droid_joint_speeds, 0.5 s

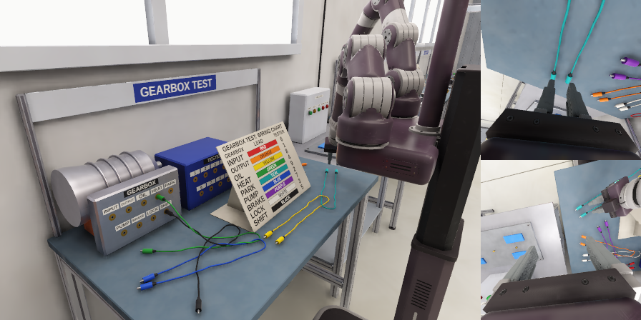R joints 40 22 1 116 0 41 -40, 332 -422 1177, 0 0 -100, 0 100 0, 94. L joints -62 49 40 66 -64 -2 60, 296 -274 937, 17 -40 -90, 92 39 0, 25. Torso joints 878. Base. Camera -156 966 1431, 58 -73 -36, -78 -62 0

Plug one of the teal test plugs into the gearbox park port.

[0.00, 0.00, 0.00, 0.00, 0.00, 0.00, 0.00, 0.00, -0.03, 0.21, -0.26, 0.05, -0.02, 0.01, 0.03, 0.73, 0.000, 0.000, 0.000, 0.000]
